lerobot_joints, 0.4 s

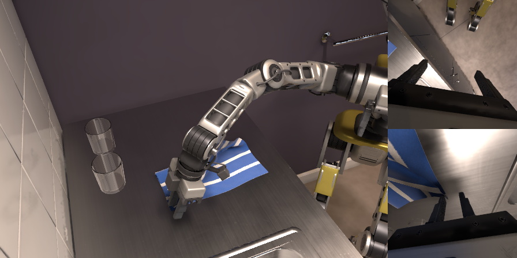R joints -63 147 30 38 -52 67 -143, 621 -486 945, 26 -22 -94, 70 72 2, 32. L joints 114 0 -68 81 112 -114 90, 337 -55 1101, 0 0 -100, 0 100 0, 110. Torso joints 305. Camera 1041 -223 1637, -68 -33 -66, -42 91 -3
{"right_j1.pos": -63.2, "right_j2.pos": 146.9, "right_j3.pos": 29.7, "right_j4.pos": 38.2, "right_j5.pos": -52.2, "right_j6.pos": 66.8, "right_j7.pos": -142.7, "right_grip.pos": 29, "left_j1.pos": 114.0, "left_j2.pos": 0.3, "left_j3.pos": -67.9, "left_j4.pos": 80.9, "left_j5.pos": 112.2, "left_j6.pos": -114.0, "left_j7.pos": 90.1, "left_grip.pos": 100, "t1.pos": 304.7}

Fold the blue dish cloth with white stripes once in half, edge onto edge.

{"right_j1.pos": -55.1, "right_j2.pos": 143.6, "right_j3.pos": 28.8, "right_j4.pos": 45.6, "right_j5.pos": -54.9, "right_j6.pos": 70.7, "right_j7.pos": -123.8, "right_grip.pos": 29, "left_j1.pos": 113.9, "left_j2.pos": 0.4, "left_j3.pos": -67.9, "left_j4.pos": 81.0, "left_j5.pos": 112.2, "left_j6.pos": -114.0, "left_j7.pos": 90.1, "left_grip.pos": 100, "t1.pos": 305.1}
